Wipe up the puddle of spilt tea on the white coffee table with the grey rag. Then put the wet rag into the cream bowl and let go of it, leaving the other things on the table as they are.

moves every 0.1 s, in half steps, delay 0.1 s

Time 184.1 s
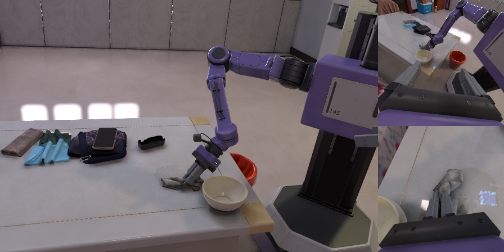C527 R512676498442573464447500585009e536590587 L619591442442548566576501565094e731578431

R513376487503480497500
R513366487503476497500
R520360483504472495500
R534368473506470496500
R564402453506470496500
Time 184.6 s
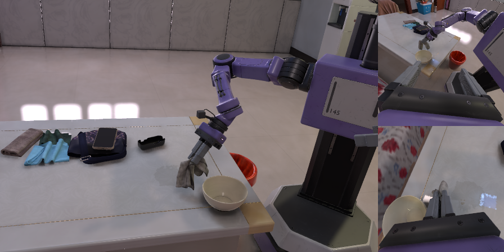C527 R515651495449575458436500577009e544600601 L619590443442548566576502565094e730578431

R591442433506470496500
R611474418506472496500
R614492415504474495500
R602500426504478495500e463412406
R582502441501482496500
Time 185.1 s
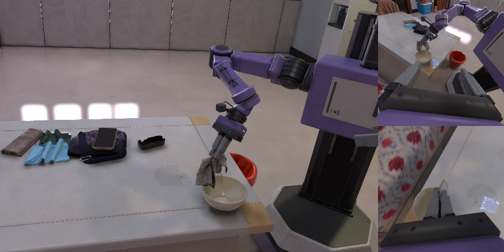C527 R533641481459578452423499564009e538589591 L619591442442548566576502565094e730578431

R554502463501488496500
R530502480
hold
hold
R500500500500498500500
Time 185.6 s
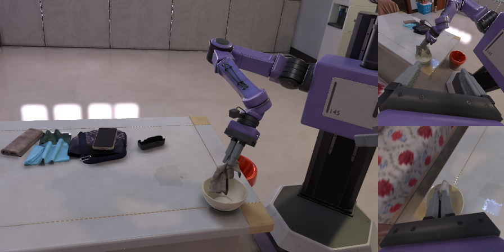C527 R542641475464579451419500559009e535580580 L619591443442548566576502565094e730578431

R500500500
hold
hold
hold
hold
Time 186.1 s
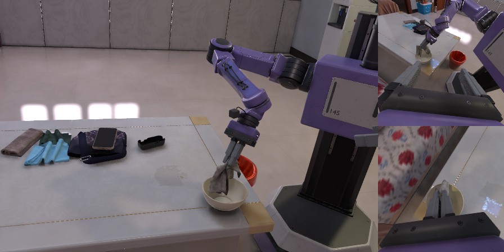C527 R542641475464579451419500559009e535580580 L619591442442548566576502565094e730578431

hold
hold
hold
hold
hold
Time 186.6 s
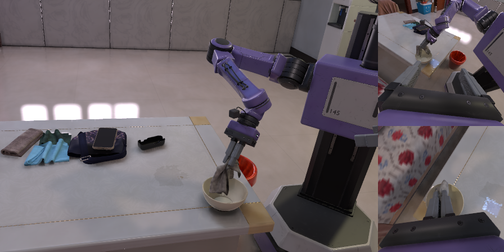C527 R542642475464579451419500559009e535580580 L620591442442548566576502565094e730578431

hold
hold
hold
hold
hold
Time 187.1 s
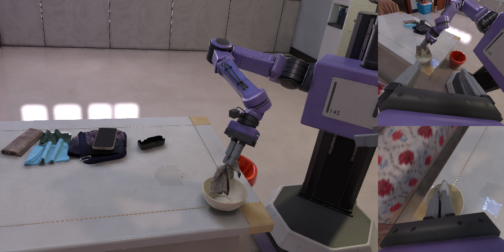C527 R542642475464579451419500559009e535580580 L620591442442548566576502565094e730578431

hold
hold
hold
hold
hold
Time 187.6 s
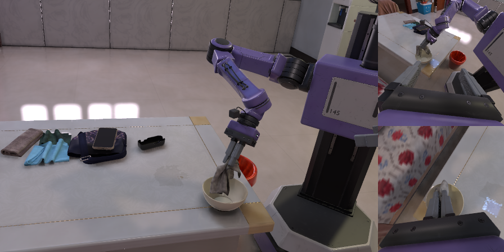C527 R542642475464579451419500559009e535580580 L619591442442548566576502565094e730578431

hold
hold
hold
hold
hold
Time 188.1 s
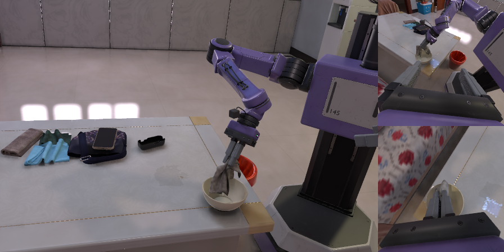C527 R542642475464579451419500559009e535580580 L619591442442548566576502565094e730578431

hold
hold
hold
hold
hold
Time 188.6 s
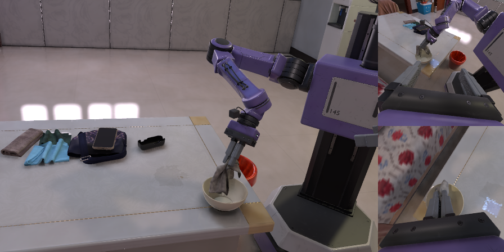C527 R542642475464579451419500559009e535580580 L620591442442548566576502565094e730578431

hold
hold
hold
hold
hold
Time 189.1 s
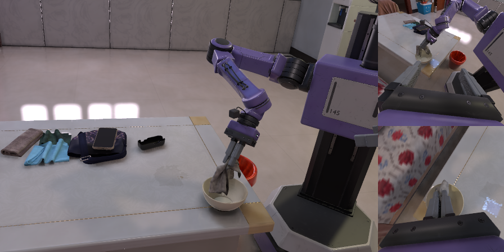C527 R542642475464579451419500559009e535580580 L619591442442548566576502565094e730578431

hold
hold
hold
hold
hold
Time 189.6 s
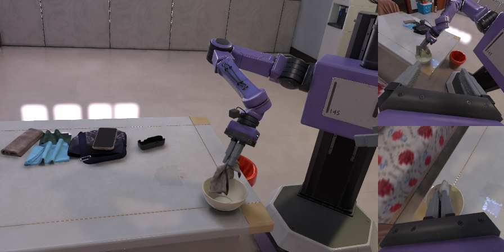C527 R542642475464579451419500559009e535580580 L620591442442548566576502565094e730578431

R503522499
R504546499
R504570499
R503582499
R502586501
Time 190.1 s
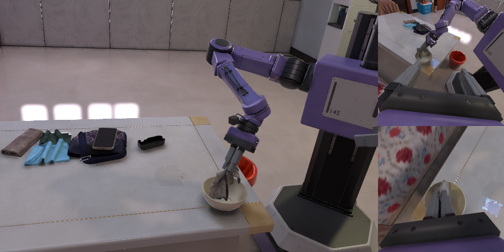C527 R542649475464579451419500559009e534580578 L619591442442548566576502565094e730578431

R502586501
R502578501
R500568500
R502560501
R499552502
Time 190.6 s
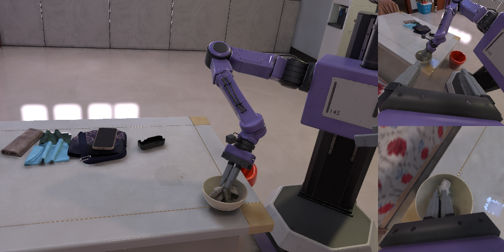C527 R542664475464579451419500559009e533582571 L619591442442548566576502565094e730578431

R501538503
hold
hold
hold
hold
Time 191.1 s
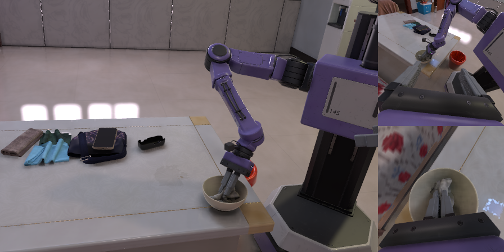C527 R542670475464579451419500559009e532584568 L620591442442548566576502565094e730578431

R500500500500500500540
R500500500500500500540
R500500500500500500532
hold
R500496500
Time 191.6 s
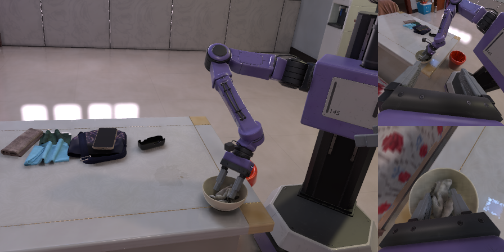C527 R542670475464579451419500559050e532584568 L620591442442548566576502565094e730578431

R502474501
R503448503500500500540
R504422506500500500540
R506406508500500500514
R510394514
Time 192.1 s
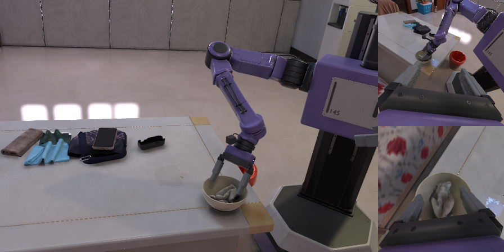C527 R543662476464579451419500559094e533582571 L619591442442548566576502565094e730578431

R513388517
R513396517
R512414514
R507444511
R504472506
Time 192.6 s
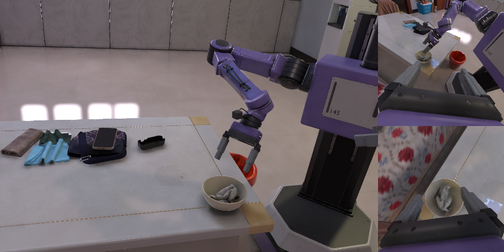C527 R545642479464579450419500559094e535582582 L620591443442548566576502565094e730578431

hold
hold
hold
hold
hold
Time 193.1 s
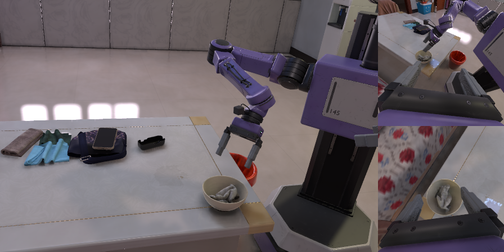C527 R545640479464579451419500559094e536582584 L619591442442548566576502565094e730578431

hold
hold
hold
hold
hold
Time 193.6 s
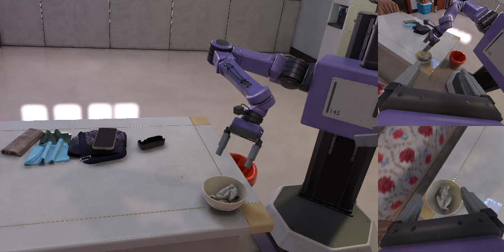C527 R545640479464579451419500559094e536582584 L619591442442548566576502565094e730578431

hold
hold
hold
hold
hold
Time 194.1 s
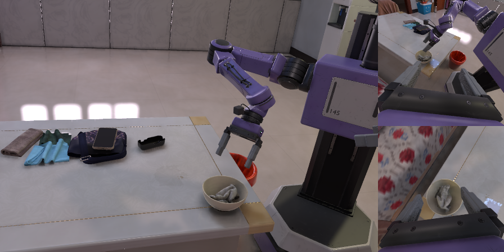C527 R545640479464579451419500559094e536582583 L619591442442548566576502565094e730578431

done
